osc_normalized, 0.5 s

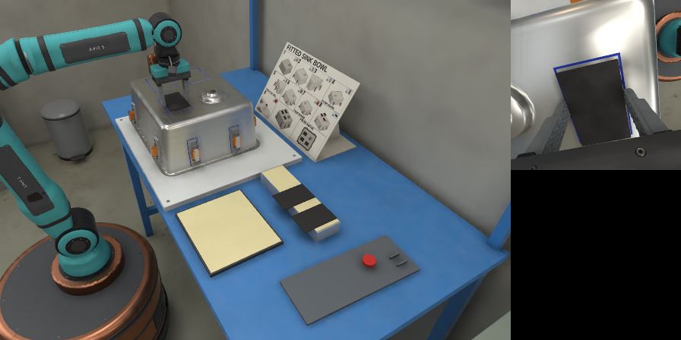R 465 -128 195, 0 -1 -100, -97 25 0, 69. Base. Camera -126 -1105 794, 55 56 -63, 71 -70 0

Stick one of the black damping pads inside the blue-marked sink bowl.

[-0.001, -0.004, -0.014, 0.000, 0.000, 0.000, -0.08, 0.000, 0.000, 0.000]
